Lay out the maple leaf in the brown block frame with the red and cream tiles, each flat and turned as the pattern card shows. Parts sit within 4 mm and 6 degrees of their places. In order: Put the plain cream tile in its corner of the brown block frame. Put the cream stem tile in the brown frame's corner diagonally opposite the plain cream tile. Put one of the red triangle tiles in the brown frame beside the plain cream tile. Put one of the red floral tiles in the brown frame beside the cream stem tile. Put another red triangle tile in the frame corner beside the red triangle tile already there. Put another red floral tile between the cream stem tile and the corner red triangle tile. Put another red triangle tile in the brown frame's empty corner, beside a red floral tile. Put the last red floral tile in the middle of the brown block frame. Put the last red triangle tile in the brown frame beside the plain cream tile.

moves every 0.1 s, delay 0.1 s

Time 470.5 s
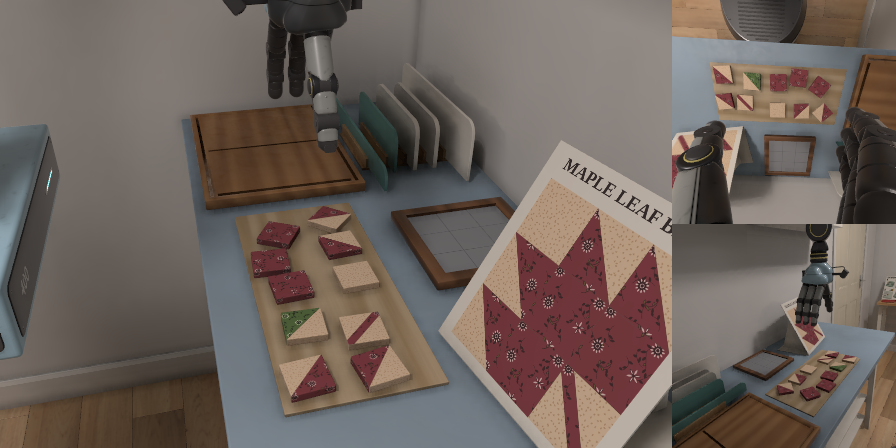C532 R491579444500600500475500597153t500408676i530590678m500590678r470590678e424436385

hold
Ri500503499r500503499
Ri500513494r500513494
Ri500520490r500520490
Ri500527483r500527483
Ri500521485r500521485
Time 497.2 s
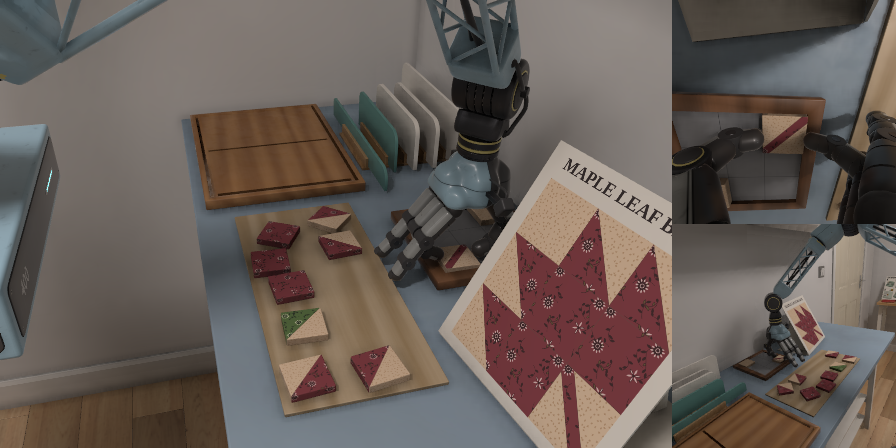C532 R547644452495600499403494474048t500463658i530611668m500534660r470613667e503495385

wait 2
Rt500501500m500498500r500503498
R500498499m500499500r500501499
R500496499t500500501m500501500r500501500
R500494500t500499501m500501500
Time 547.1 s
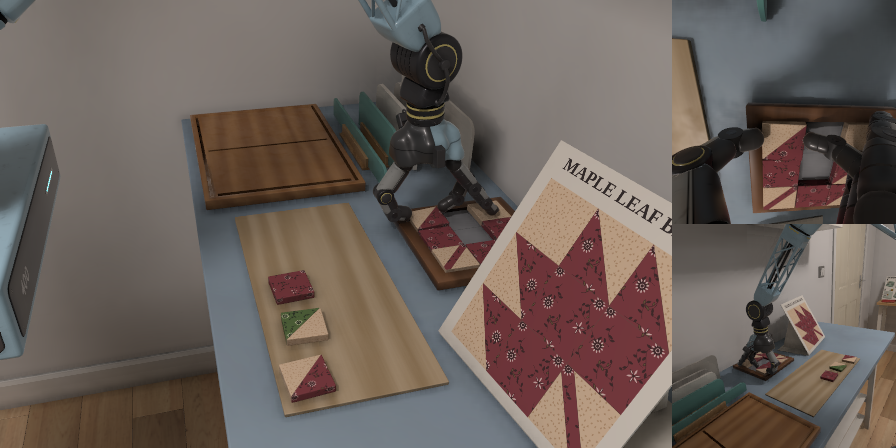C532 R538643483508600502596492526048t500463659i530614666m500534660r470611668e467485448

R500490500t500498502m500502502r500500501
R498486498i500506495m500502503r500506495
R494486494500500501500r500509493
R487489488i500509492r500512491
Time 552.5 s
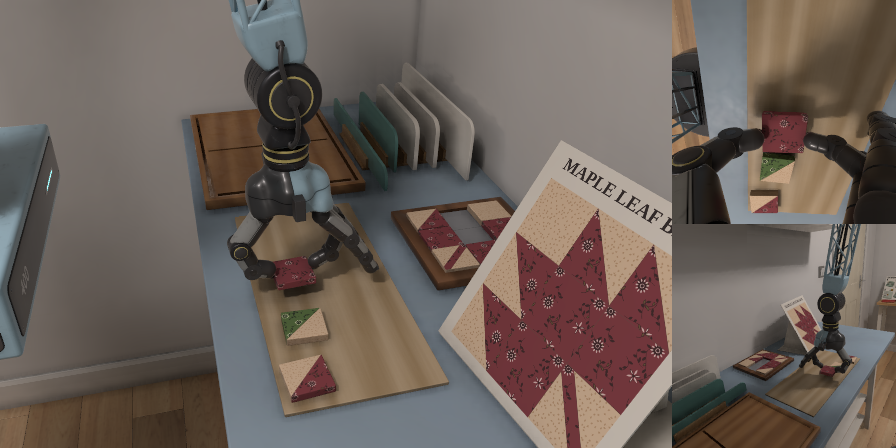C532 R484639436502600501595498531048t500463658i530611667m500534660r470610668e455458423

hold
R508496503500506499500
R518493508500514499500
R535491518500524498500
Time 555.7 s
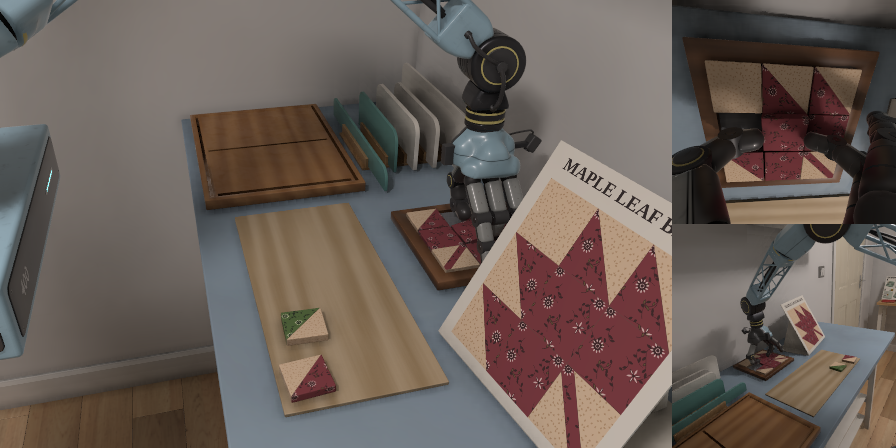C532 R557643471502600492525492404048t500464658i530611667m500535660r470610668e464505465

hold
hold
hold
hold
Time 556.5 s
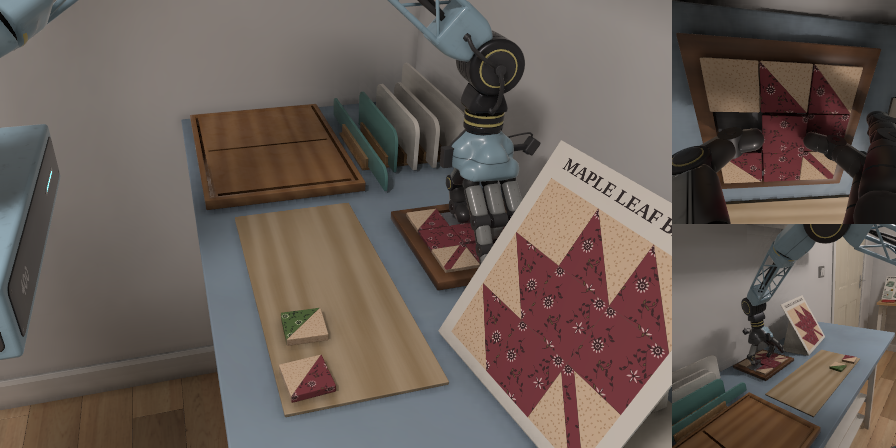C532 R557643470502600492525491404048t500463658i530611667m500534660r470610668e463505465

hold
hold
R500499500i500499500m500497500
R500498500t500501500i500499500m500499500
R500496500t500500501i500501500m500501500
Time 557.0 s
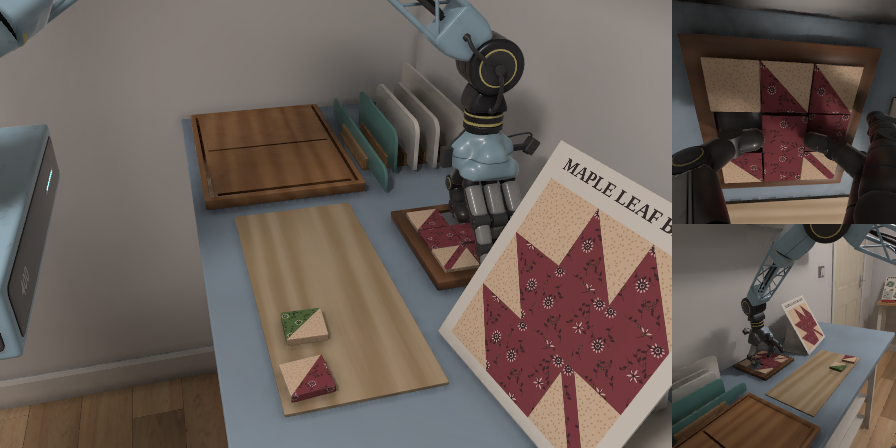C532 R557644470502600492525491404048t500463658i530610668m500534660r470610668e463505465

R500494500t500499502m500501501
R500490499m500502502
R498486499t500499501i500505496m500502503r500507495
R492487497t500499501i500507494r500510493
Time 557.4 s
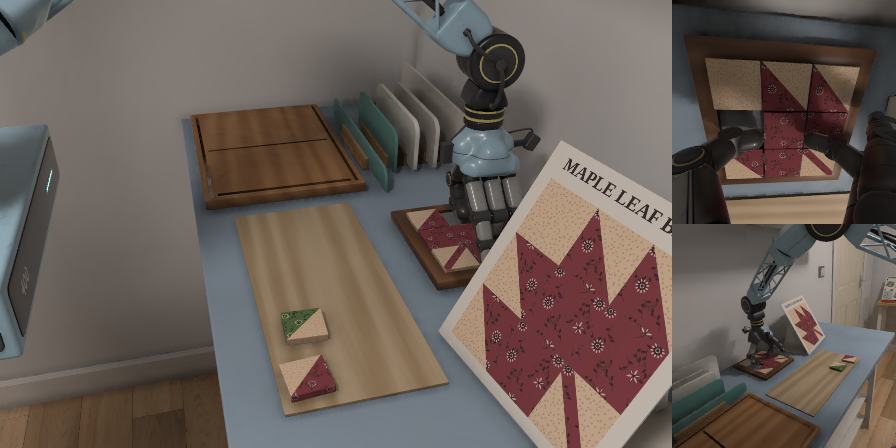C532 R557640470502600492525491404051t500462660i530612667m500536662r470611667e462502465

R483490496501499500500i500508493r500511492
R467494491i500508493r500507494
R451495486501499501500i500506495r500504496
R440496480501499501500t500499501e469465495
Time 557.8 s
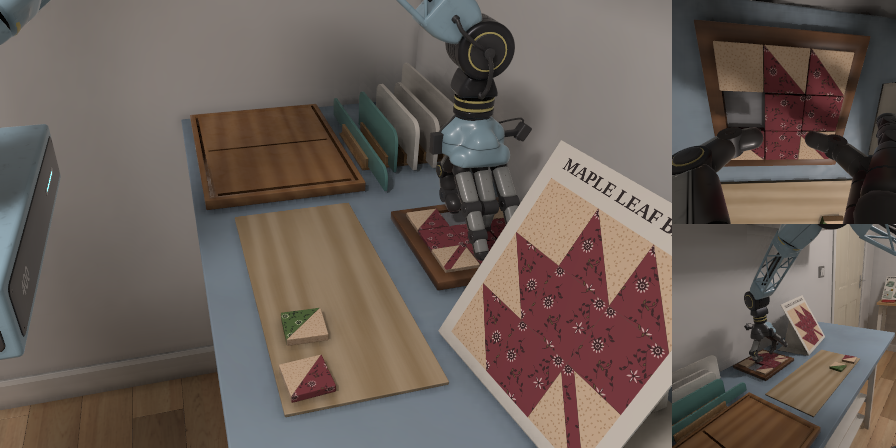C532 R547637468502600493526493404052t500462661i530622659m500537663r470622659e455492463

R439497475r500502498e470464491
R441498470500498501500e475466487
R445499466500498501500
R449500459501499501500
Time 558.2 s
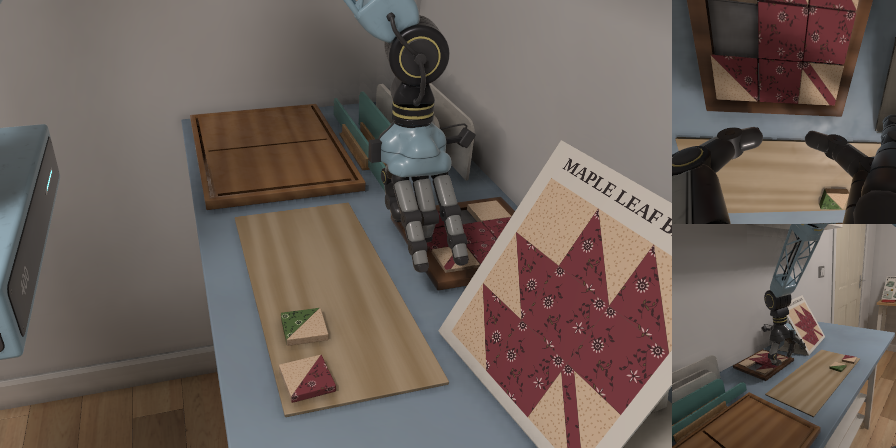C532 R523636457502600495529494404053t500461661i530624657m500537663r470624657e445477457

R452501454501499501500
R457503450
R462504448500499501500
R469503445500499501500
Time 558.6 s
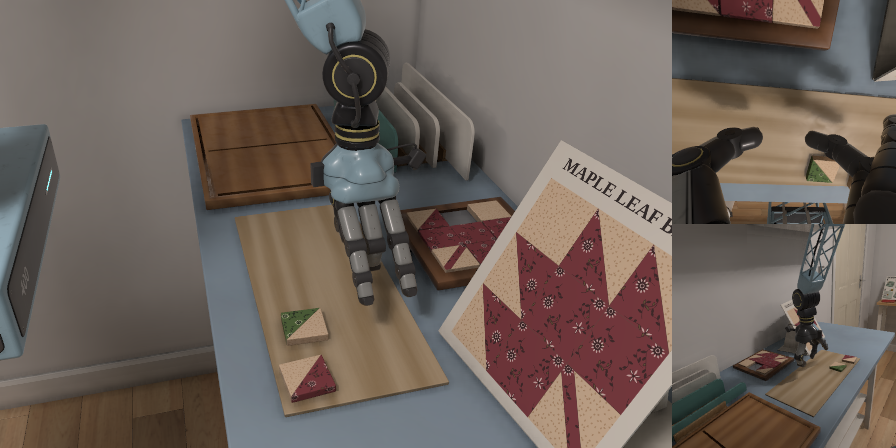C532 R504637438502600496530496405053t500461661i530624657m500537663r470624657e446466444

R475501443501498501500e517484463
R480501441e516490470
R483502440500499502500e516496477
R488502441500499502500e518501482
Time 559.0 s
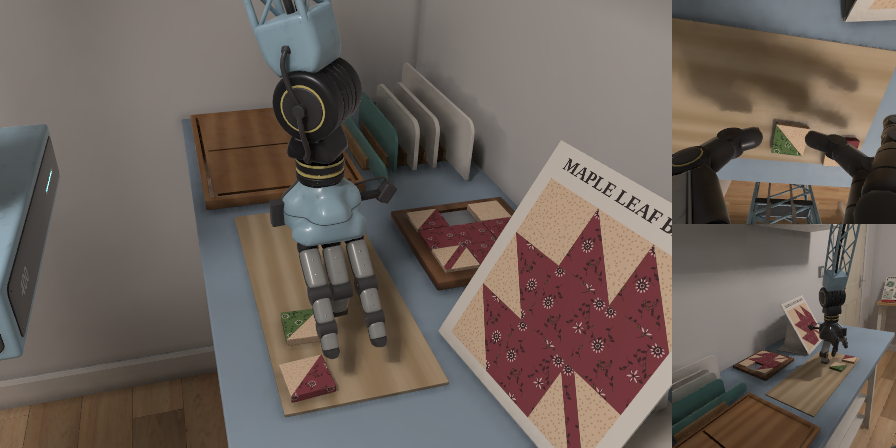C532 R494637414502600498532497405053t500461661i530624657m500537663r470624657e453461429

R494504444501499501500e520505486
R497505455e520504483
R498505468e517502480
R499504482499499500500
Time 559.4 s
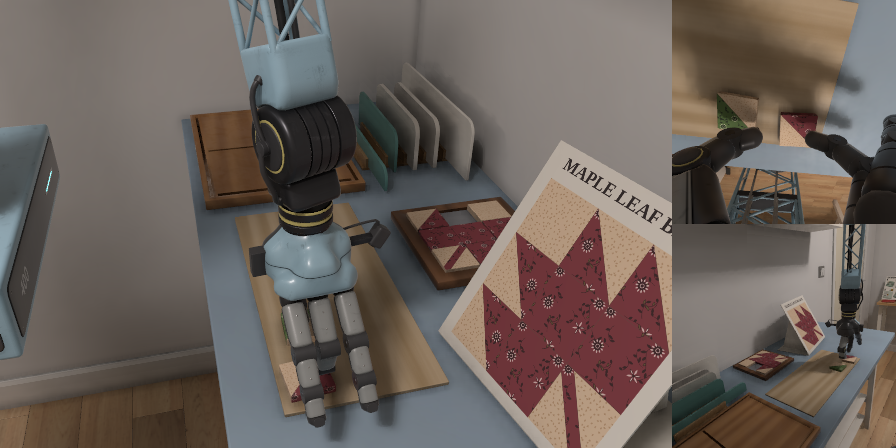C532 R491639393500600499533499406053t500461661i530624657m500537663r470624657e461462421

R500506493
R500506500
R501504500
hold
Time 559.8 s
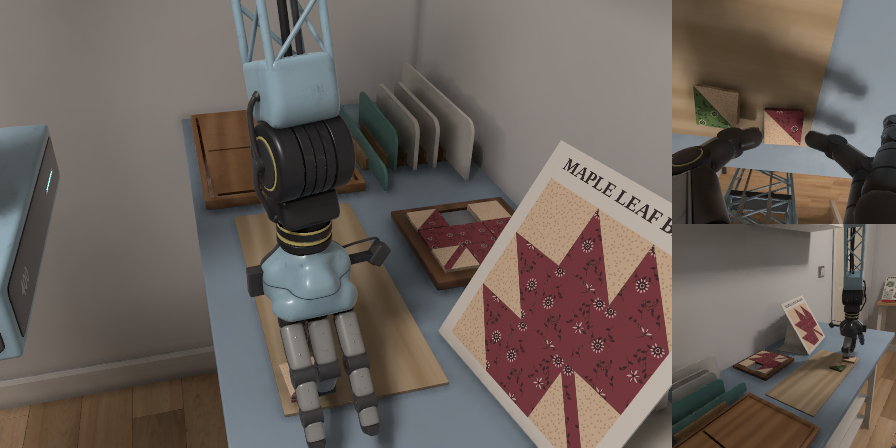C532 R491641390500600498534498406053t500461661i530624657m500537663r470624657e464463419

hold
hold
R500503499
R500506499500501500500
R500509499
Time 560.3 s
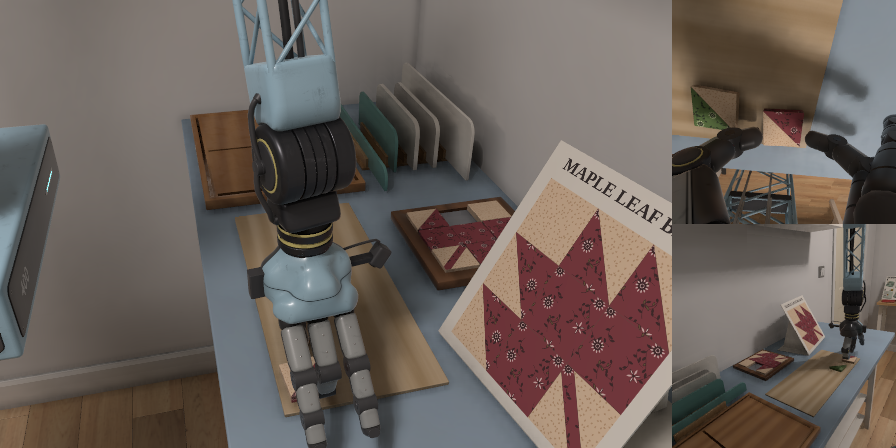C532 R491642390500600498534498406053t500461661i530624657m500537663r470624657e466464418

R500510500
R500508499
R500505499
hold
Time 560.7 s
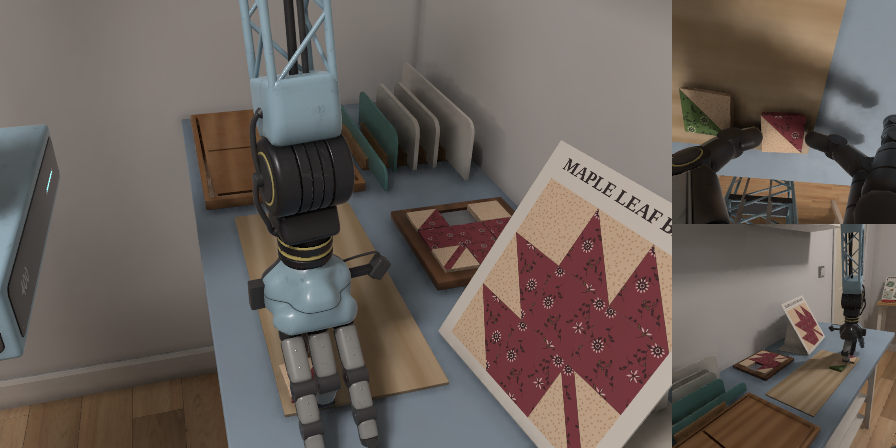C532 R491646390500600498533498406053t500461661i530624657m500537663r470624657e469466416

hold
hold
Rt500502499i500499501m500497499r500499502
Rt500503499i500494505m500496499r500497503
Ri500493506r500494505
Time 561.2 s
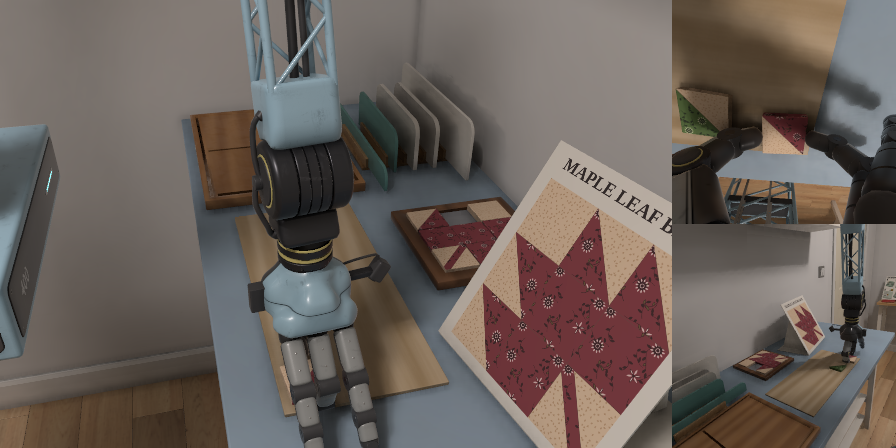C532 R491646390500600498533498406052t500462661i530624658m500536663r470624657e470466416

R500499500i500492506r500493506
Ri500493505r500492506
Ri500494504r500492506
Rt500501499i500496503
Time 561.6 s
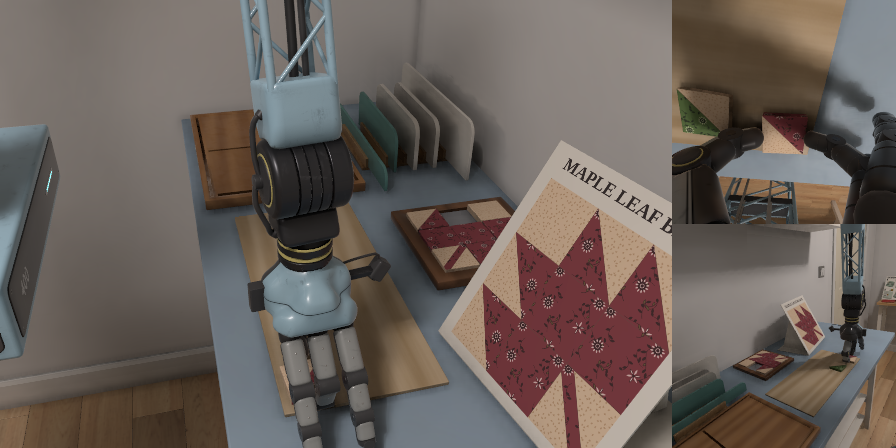C532 R491646390500600498533498406049t500463660i530614665m500535663r470615664e469465416

R500499501
Ri500498501m500498499r500498501
R499499500
hold
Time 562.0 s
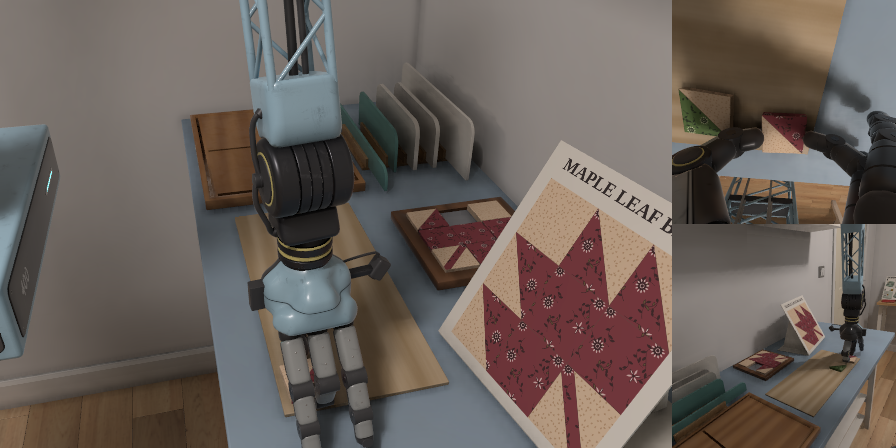C532 R491645390500600498533498406047t500463660i530610668m500534662r470611667e469465417

R500499500t500501499
R500497500
R500495500m500499499
R500492500
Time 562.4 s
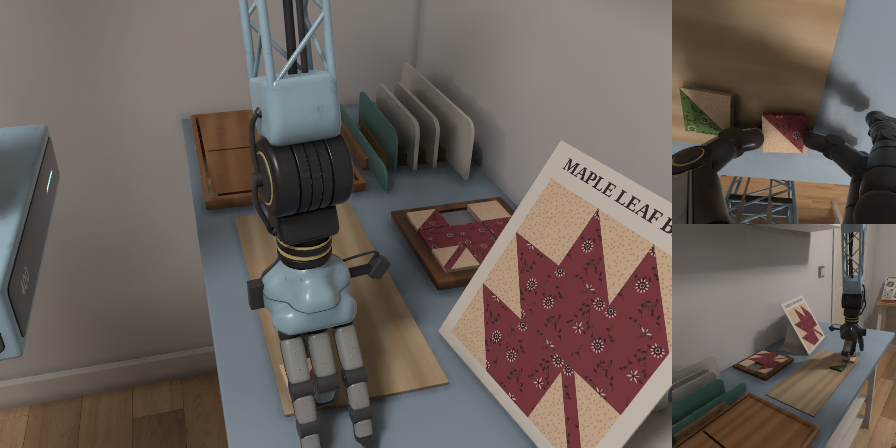C532 R491645390500600498533498406047t500463659i530610668m500534662r470610668e468464417

R500489500
R500488500
R499490499
R500493499
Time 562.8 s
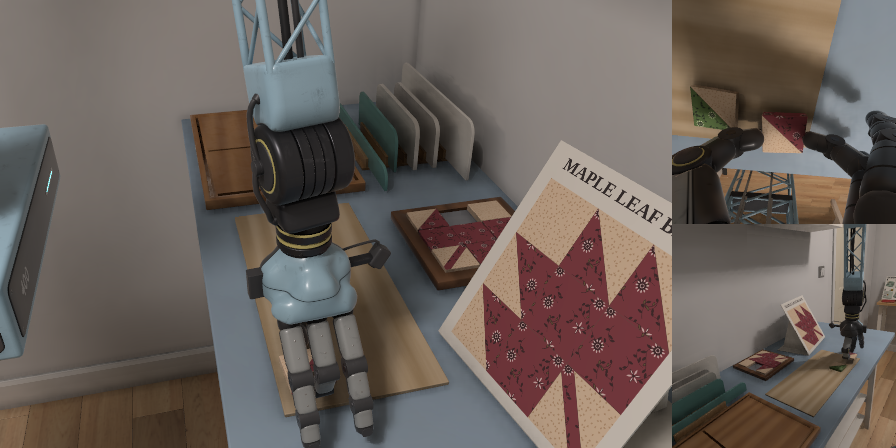C532 R491640390501600498533498406047t500463659i530610668m500534662r470610668e463462419

hold
hold
hold
R501498509
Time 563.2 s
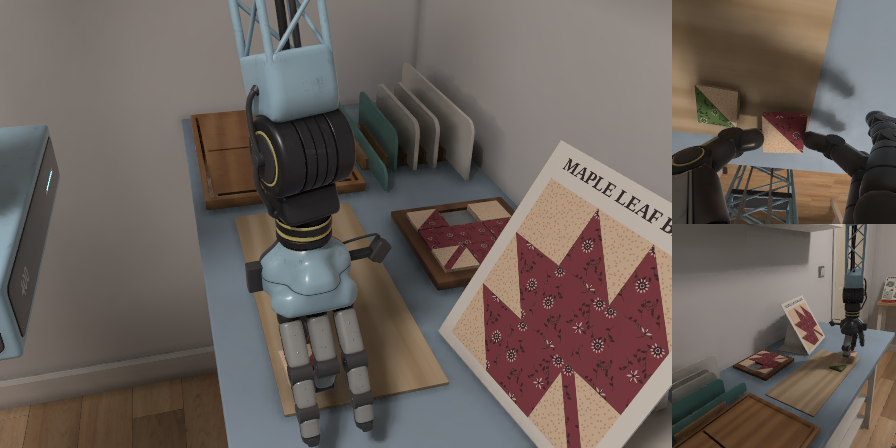C532 R491639390500600498533498406047t500463659i530610668m500534662r470610668e462461419

R504495519499500500500
R508493537e480499526
R512494552499501499500e478499527
R516494560499501499500e477500526
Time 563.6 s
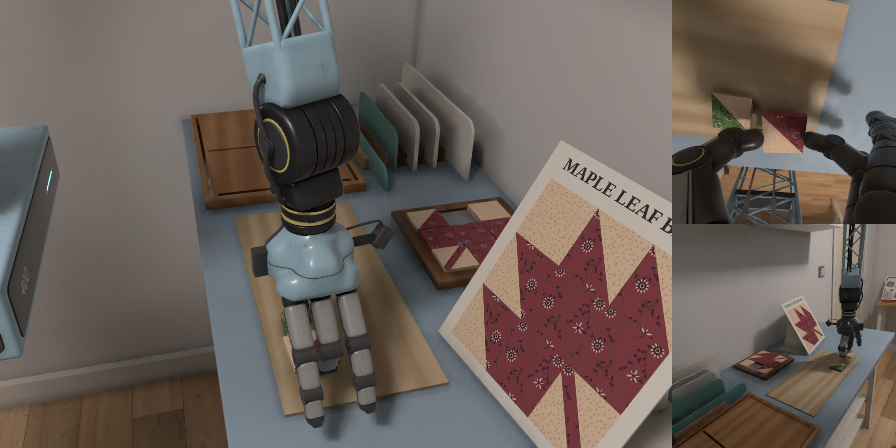C532 R493637400500600497533497405047t500463659i530610668m500534662r470611667e455461428

R518494563499501500500e479503525
R522496563499501500500e483507526
R526498561499502499500e486514533
R530499559e487520538
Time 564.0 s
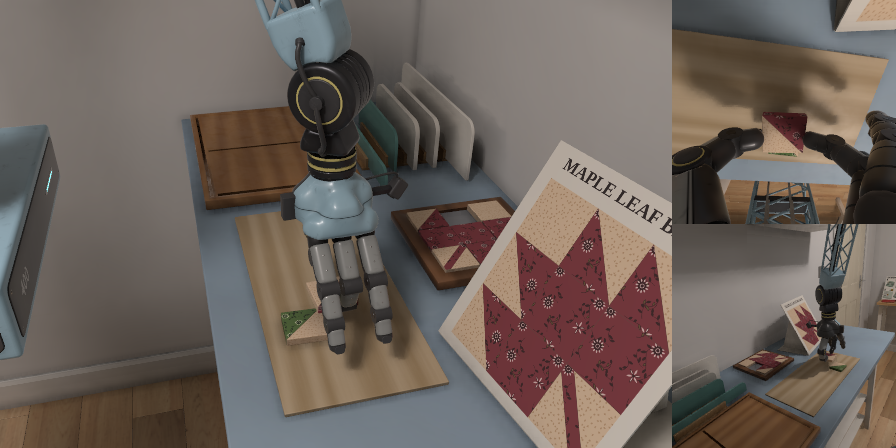C532 R501635426501600495531495405047t500463659i530610668m500534662r470611667e447464441

R533498559499501499500e489523537
R537498555e495526534
R540500551500501500500
R543502547500501500500
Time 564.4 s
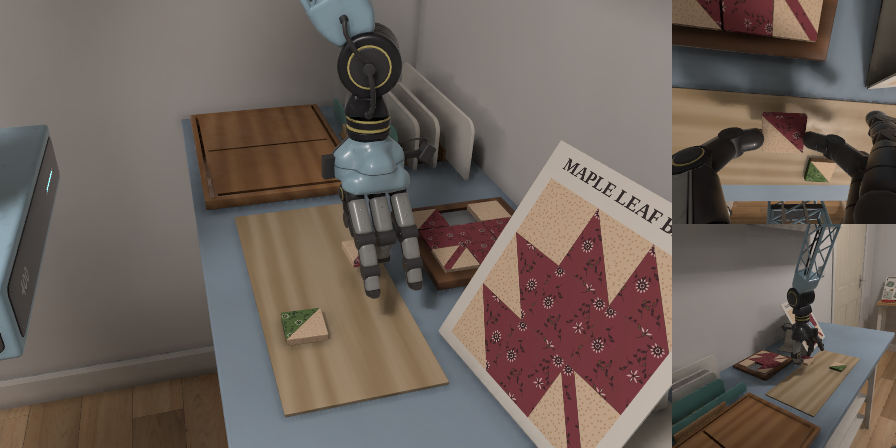C532 R515634449501600493529493405047t500463659i530610668m500534662r470611667e444475456

R546502545500501499500
R550501546500501499500
R553502547500501499500
R553503544499501499500
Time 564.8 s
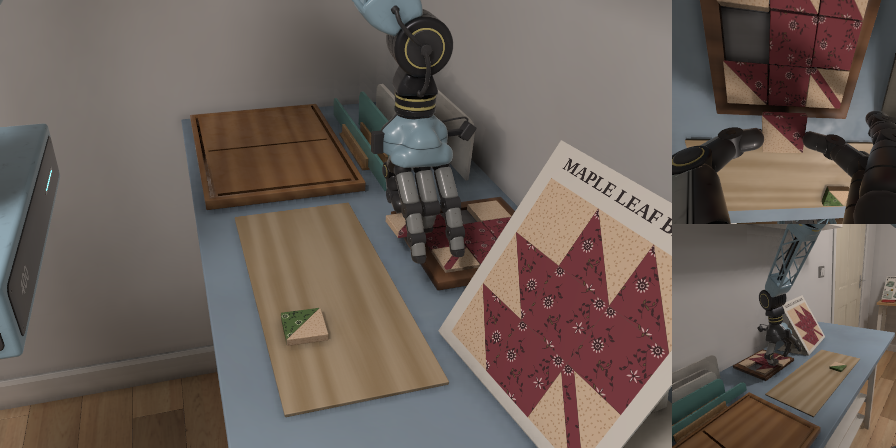C532 R534635469501600492528492404047t500463659i530610668m500534662r470611667e450490465

R550504539
R538504527500501499500
R525505516501501499500e513522504
R512505506
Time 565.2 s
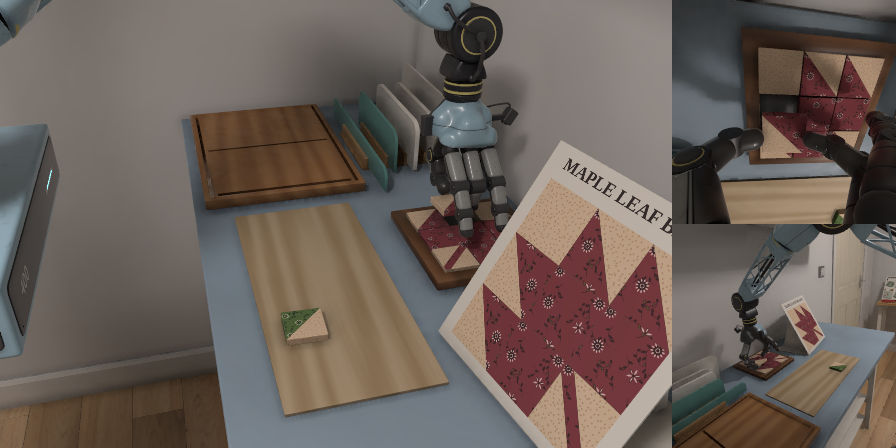C532 R552637483501599490526490404047t500463659i530610668m500534662r470611667e458504469

R504506502
R500506499
R499504499501500499500
hold
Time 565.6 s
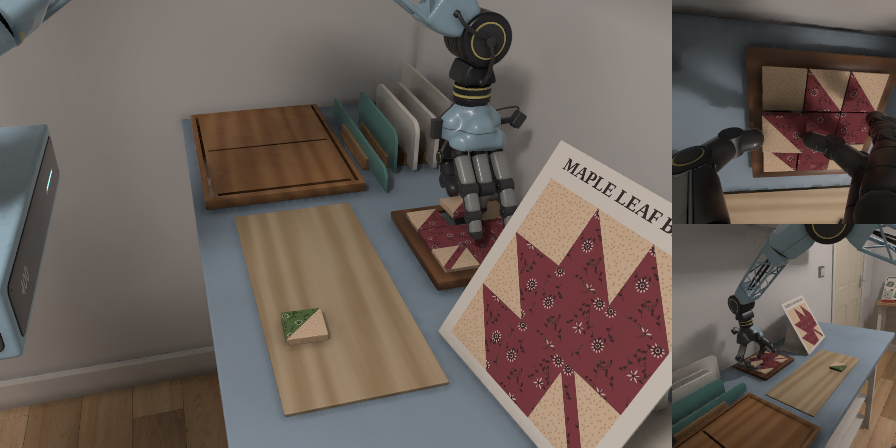C532 R554639484502600491526491404047t500463659i530610668m500534662r470611667e459506469

hold
hold
R499501500
R498503500500501500500
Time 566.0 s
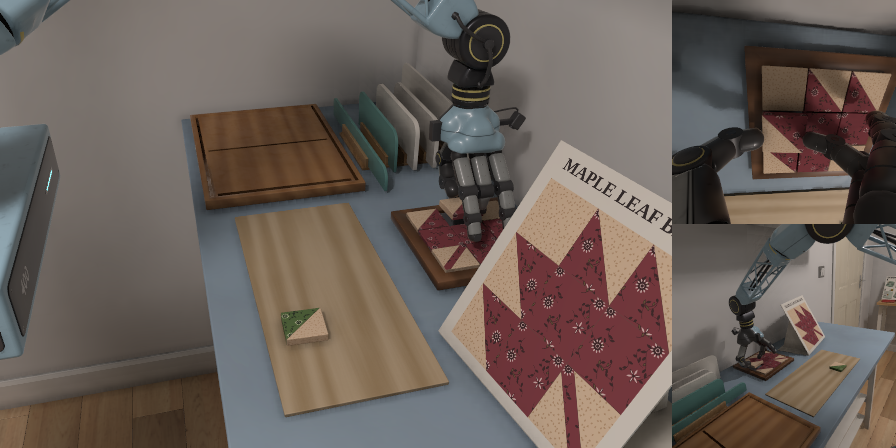C532 R554639484502600491526491404047t500463659i530610668m500534662r470611667e459505469

R499505500
R500505500
R500505499
R499505498
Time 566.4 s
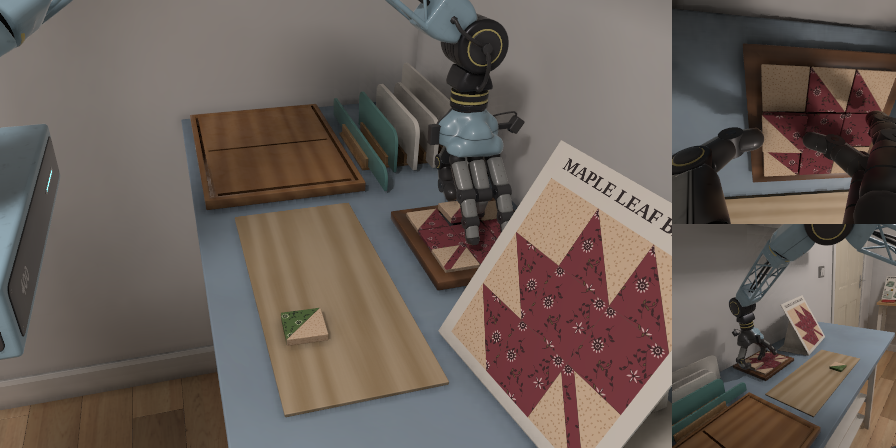C532 R554641484502600491525491404047t500463659i530610668m500534662r470611667e459507469

R499506499
R500505500
R500504501
R499502501
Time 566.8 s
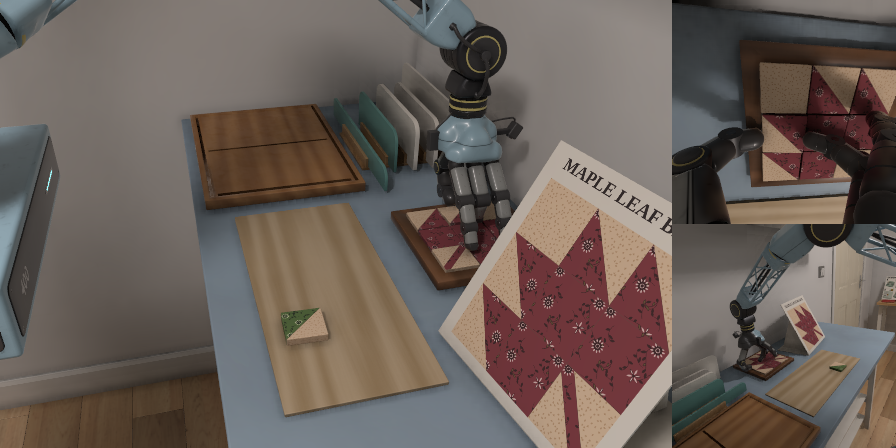C532 R553644484502600491525491404047t500463659i530610668m500534662r470611667e459508470

R499501501
Rm500498499
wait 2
Rm500499500
R500498500m500500501
R500496500t500499501m500501501
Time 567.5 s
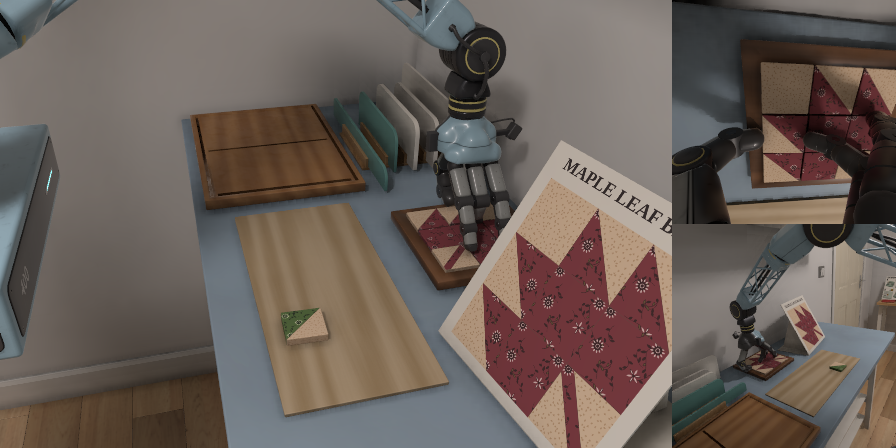C532 R553644484502600491525491404048t500464659i530610668m500534662r470611667e459508470

R500494500t500498502m500501502
R499490499i500504497r500504497
R497486498i500509494m500501501r500509494
R492484496i500509494m500501500r500510493
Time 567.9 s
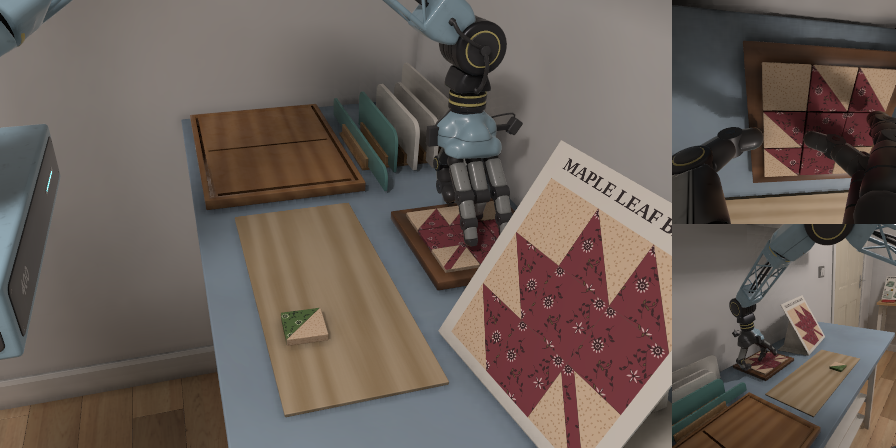C532 R553640484502600491525491404050t500462660i530614665m500535664r470615665e458505469

R486484492501500501500i500508494r500508494
R472481485502500501500i500506495m500501500r500505496
R459478477t500499501r500504497
R449476473501500500500e466454488
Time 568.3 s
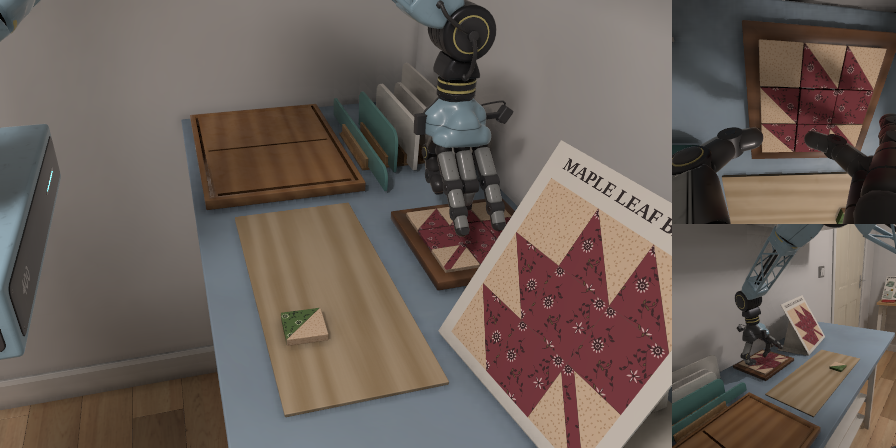C532 R542632478502600494525493403052t500462661i530623658m500536664r470624658e451492466

R446478472501500501500i500502499e465456485
R445481472501500501500e466458482
R444483472501500501500t500498502m500502502r500502498e468460480
R444484473501500501500t500495507m500505507e469462478
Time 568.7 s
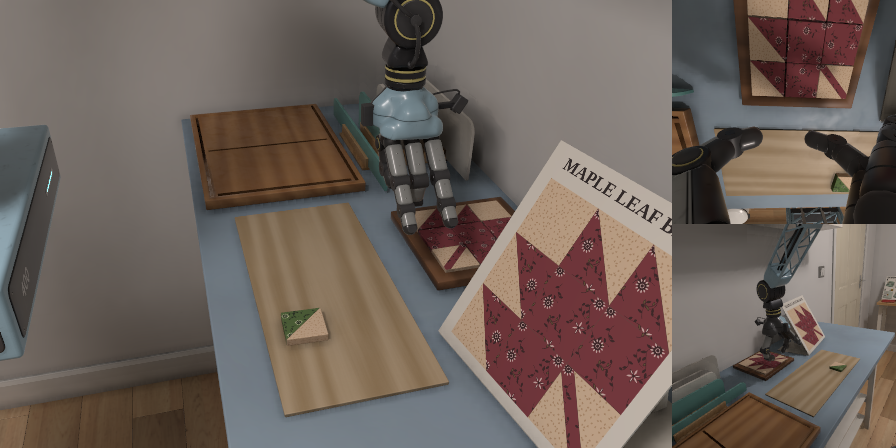C532 R520624467502600496525496403053t500461662i530624658m500537664r470623659e437473458

R446484473501500502500t500498505m500501502e470465476
R448485473t500497504i500502498m500503504
R451487473501500501500t500499501m500500501r500503497
R463491480t500498503m500504506
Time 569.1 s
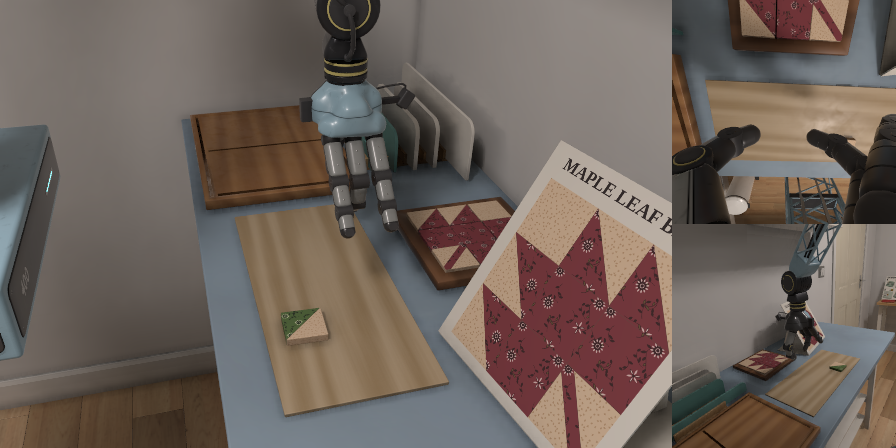C532 R498618456501600499525498403062t500456669i530623659m500541669r470623659e425459446

R477495487t500494507m500506509
R490499495t500491506m500509507
Rt500491504m500508503
Rm500505501
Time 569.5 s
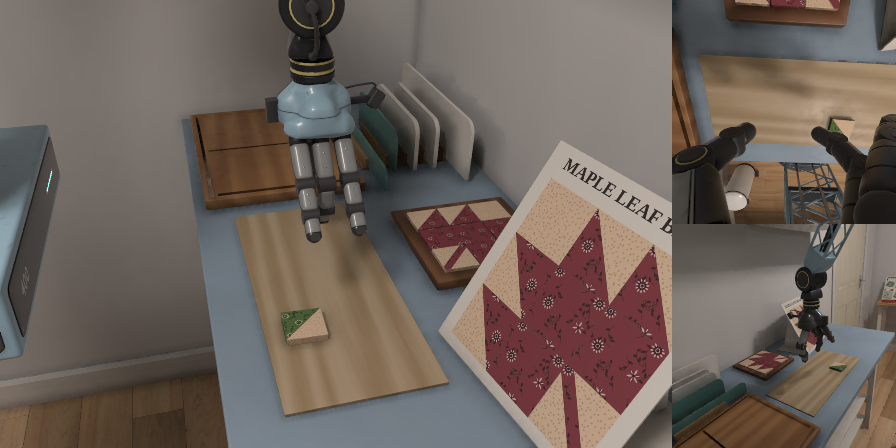C532 R492617453501600499525499403080t500447675i530623659m500550678r470622659e422456443

hold
R500500500
hold
hold
